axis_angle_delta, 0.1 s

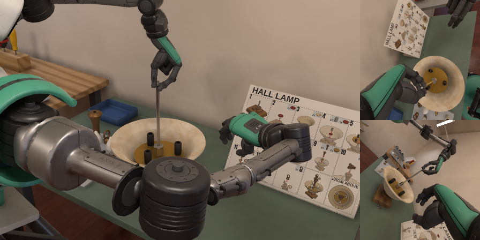R 491 -340 993, 34 47 -81, 0 87 50, 28, tips 15 25 124, 24 68 125, 6 69 125, -10 40 66, -21 39 60. L 492 -68 1071, -36 23 -90, -77 48 43, 1, tips 18 -38 124, 24 -55 125, 6 -54 124, -10 -41 58, -21 -41 53. Base. Camera -200 -813 1504, 64 61 -47, 69 -72 1

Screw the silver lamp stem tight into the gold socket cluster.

right position: 0.0 0.0 0.0; gripper: 2.8; thumb: 0.0 0.0 0.0; index: 0.0 0.0 0.0; middle: 0.0 0.0 0.0; ring: 0.0 0.0 0.0; little: 0.0 0.0 0.0
left position: 0.0 0.1 0.0; rotation: 0.00 0.00 -1.00 28.0; gripper: 0.0; thumb: -0.2 -1.0 -0.3; index: -0.1 0.6 -0.2; middle: 0.0 0.4 -0.2; ring: 0.0 -0.1 -0.2; little: 0.0 0.0 -0.1
base: 0.0 0.0 0.0
